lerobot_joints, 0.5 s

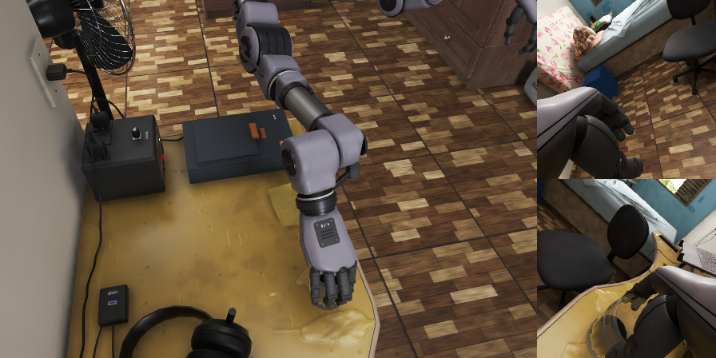R joints 55 28 37 12 -58 6, 667 -599 78, 0 0 -100, 89 -45 0, 66, tips 14 8 125, 24 91 128, 5 88 126, -14 88 122, -37 88 109. L joints 39 -3 93 7 -96 -12, 632 224 152, 0 0 -100, -96 28 0, 32, tips 15 -23 125, 23 -70 125, 5 -70 125, -13 -70 121, -33 -70 110. Torso joints 361. Base. Camera 838 -940 733, -46 49 -74, 73 68 0
{"right_j1.pos": 54.7, "right_j2.pos": 27.8, "right_j3.pos": 37.1, "right_j4.pos": 11.9, "right_j5.pos": -58.1, "right_j6.pos": 6.1, "right_grip.pos": 69, "right_thumb_x.pos": 14.3, "right_thumb_y.pos": 8.4, "right_thumb_z.pos": 124.7, "right_index_x.pos": 24.5, "right_index_y.pos": 91.1, "right_index_z.pos": 128.2, "right_middle_x.pos": 5.0, "right_middle_y.pos": 88.3, "right_middle_z.pos": 125.6, "right_ring_x.pos": -14.5, "right_ring_y.pos": 88.4, "right_ring_z.pos": 121.6, "right_little_x.pos": -36.6, "right_little_y.pos": 87.8, "right_little_z.pos": 109.4, "left_j1.pos": 38.6, "left_j2.pos": -2.8, "left_j3.pos": 92.9, "left_j4.pos": 6.8, "left_j5.pos": -95.6, "left_j6.pos": -12.4, "left_grip.pos": 33, "left_thumb_x.pos": 15.0, "left_thumb_y.pos": -23.4, "left_thumb_z.pos": 124.6, "left_index_x.pos": 22.6, "left_index_y.pos": -70.2, "left_index_z.pos": 125.4, "left_middle_x.pos": 5.0, "left_middle_y.pos": -70.2, "left_middle_z.pos": 125.3, "left_ring_x.pos": -12.9, "left_ring_y.pos": -70.2, "left_ring_z.pos": 121.3, "left_little_x.pos": -32.9, "left_little_y.pos": -70.3, "left_little_z.pos": 109.8, "t1.pos": 360.5, "forward.pos": 0.0, "left.pos": 0.0, "turn_left.pos": 0.0}

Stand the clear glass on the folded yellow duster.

{"right_j1.pos": 45.9, "right_j2.pos": 30.5, "right_j3.pos": 59.5, "right_j4.pos": 14.6, "right_j5.pos": -72.0, "right_j6.pos": 11.3, "right_grip.pos": 53, "right_thumb_x.pos": 15.8, "right_thumb_y.pos": 31.1, "right_thumb_z.pos": 121.8, "right_index_x.pos": 24.5, "right_index_y.pos": 90.1, "right_index_z.pos": 127.2, "right_middle_x.pos": 5.0, "right_middle_y.pos": 78.8, "right_middle_z.pos": 124.6, "right_ring_x.pos": -14.7, "right_ring_y.pos": 88.1, "right_ring_z.pos": 121.6, "right_little_x.pos": -37.1, "right_little_y.pos": 87.9, "right_little_z.pos": 109.8, "left_j1.pos": 38.6, "left_j2.pos": -2.8, "left_j3.pos": 93.0, "left_j4.pos": 6.8, "left_j5.pos": -95.7, "left_j6.pos": -12.4, "left_grip.pos": 33, "left_thumb_x.pos": 15.1, "left_thumb_y.pos": -23.4, "left_thumb_z.pos": 124.6, "left_index_x.pos": 22.5, "left_index_y.pos": -70.2, "left_index_z.pos": 125.4, "left_middle_x.pos": 5.0, "left_middle_y.pos": -70.3, "left_middle_z.pos": 125.3, "left_ring_x.pos": -13.2, "left_ring_y.pos": -70.2, "left_ring_z.pos": 121.3, "left_little_x.pos": -32.9, "left_little_y.pos": -70.5, "left_little_z.pos": 109.8, "t1.pos": 360.5, "forward.pos": -0.1, "left.pos": 0.1, "turn_left.pos": 0.0}
